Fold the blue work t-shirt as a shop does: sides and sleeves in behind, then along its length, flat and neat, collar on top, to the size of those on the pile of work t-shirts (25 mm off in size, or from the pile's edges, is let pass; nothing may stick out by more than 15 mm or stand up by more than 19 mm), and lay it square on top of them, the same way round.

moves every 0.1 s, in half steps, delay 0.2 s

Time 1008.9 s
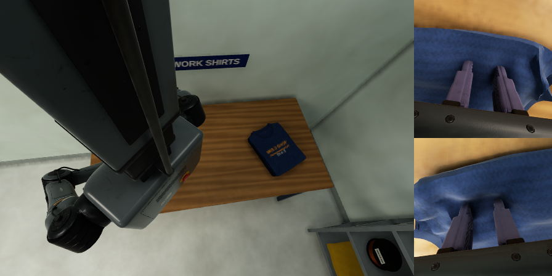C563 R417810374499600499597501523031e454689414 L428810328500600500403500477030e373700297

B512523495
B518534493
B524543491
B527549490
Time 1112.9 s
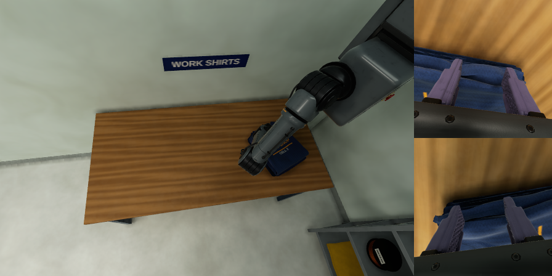C563 R680783423500600500550500414057e752679444 L609783381500600500450500587056e566680319

R492506507 L500506511
R492504506 L498504512
R492504506500500500505 L497506510501500502504
R492506506 L497506510
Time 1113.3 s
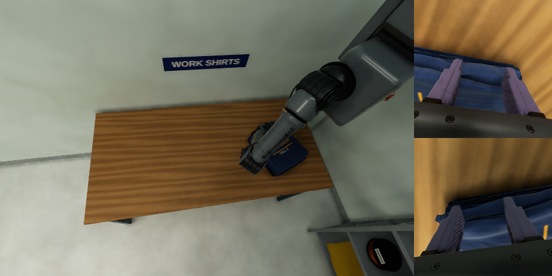C563 R679784425500600500550500414057e751680444 L608784384500600500450500587056e567681320

R493506505 L497506510
R493506505500500500495 L499506509500500500496
R493506505 L499506509
R493508505 L499506509
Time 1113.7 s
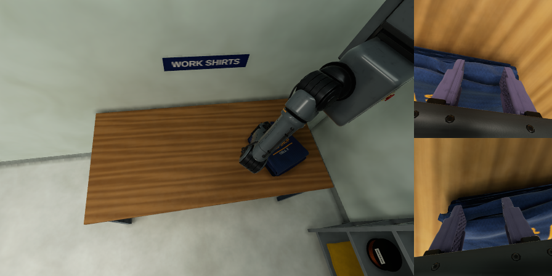C563 R677786426500600500550500414047e749681444 L608786386499600500450499587046e568682322

R492508506 L499506509
R492506506 L499508507
R493506505 L497508508
R493508505500500500503 L499506509500500500503
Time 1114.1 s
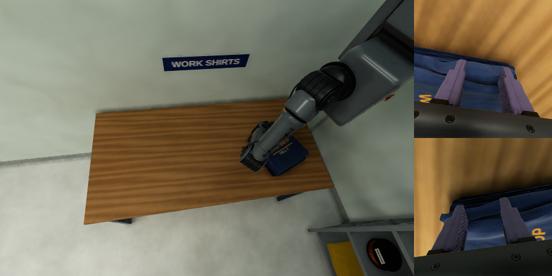C563 R675787427500600500550500414047e747682443 L608787388499600500450500587046e569683324

R493508505 L499506509
R492506506 L499508509
R493506505 L499508507
R495506504500500500495 L498506505500500500495
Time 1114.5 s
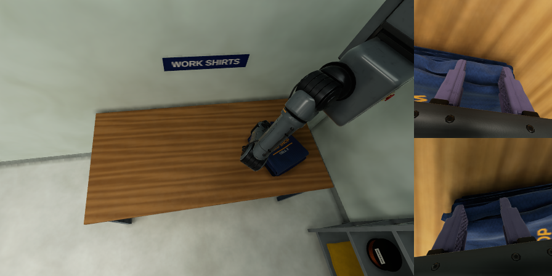C563 R674789428500600500550500414047e745683443 L607789390499600500450499587046e570684325

R498506501 L499506503
R500506500 L500506500
R500504500500500500505 L502506499500500500505
R500504500 L501506502
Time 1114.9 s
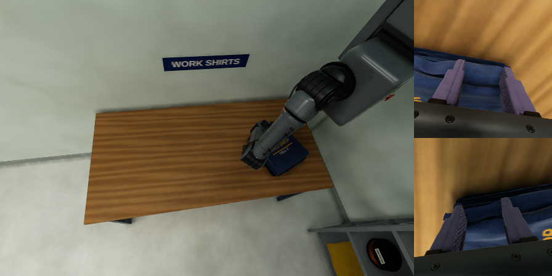C563 R673790429500600500550500414050e744684443 L607790391499600500450499587049e570685326

R500506500 L501506502
R500508500 L501508502
R498508501 L501508502
R498506501 L501508502
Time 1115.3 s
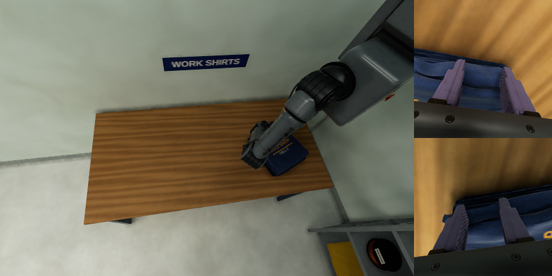C563 R673792429500600500550500414045e744684443 L607792391499600500450500587044e570685327

R498506501 L500510500
R500508500 L501510502
R499508498 L501508502
R497508499 L503510501
